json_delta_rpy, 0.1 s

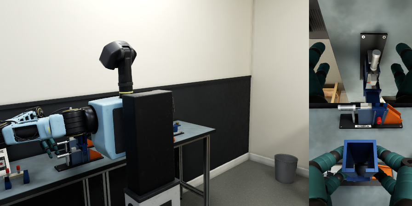R 515 38 172, 75 1 -67, 0 -100 -1, 33, tips 19 -25 131, 19 24 131, -19 24 130, -19 -25 131. L 478 232 131, 0 -26 -97, 100 0 0, 105, tips 19 60 131, 19 -60 131, -19 -60 131, -19 60 131. Base. Camera -825 547 579, 77 -62 -17, -63 -78 -4

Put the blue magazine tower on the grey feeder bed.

{"right": {"position": {"x": -0.2, "y": 0.1, "z": -2.8}, "grip": 0.17}, "left": {"grip": 0.93}}
